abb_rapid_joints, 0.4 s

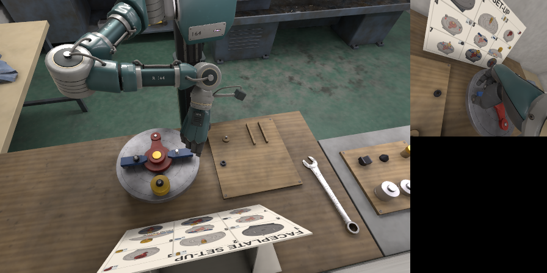R joints 88 43 -100 128 48 -99 117, 465 -113 122, 0 -1 -100, 86 -52 0, 15, tips 15 26 124, 15 68 125, 7 43 74, -10 40 66, -22 39 59. Torso joints 751. Base. Camera 840 -230 734, -55 19 -82, 30 95 2
MoveAbsJ [88.1,42.8,-100.5,127.9,48.5,-99.3,116.7], vmax, fine, tool0;
g_MoveTo 15.0;
Set_thumb [14.9,25.8,124.5];
Set_index [15.2,68.2,125.3];
Set_middle [6.6,43.5,73.9];
Set_ring [-9.8,40.1,65.8];
Set_little [-21.5,38.9,59.4];
Set_torso [751.1];
Set_base [0.0,0.0,0.0];

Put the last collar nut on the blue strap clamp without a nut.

MoveAbsJ [86.7,38.8,-101.5,125.7,43.8,-89.7,105.0], vmax, fine, tool0;
g_MoveTo 14.9;
Set_thumb [14.6,25.6,124.7];
Set_index [15.0,67.8,125.3];
Set_middle [6.6,43.6,74.1];
Set_ring [-9.9,40.0,65.4];
Set_little [-21.4,39.0,59.2];
